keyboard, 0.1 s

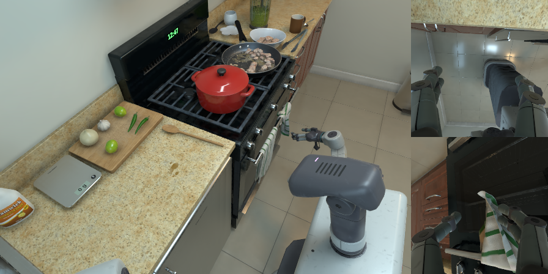R 471 1122 1051, -49 50 72, -85 -7 -53, 66, tips 0 -42 145, 12 41 147, -12 41 147. L -169 637 86, 0 100 0, 51 0 86, 126, tips 0 75 145, 12 -74 147, -12 -74 147. Camera 1732, -5 73 68, 100 6 0

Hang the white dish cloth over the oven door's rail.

R> d5 r3 s13 z14 L> s1
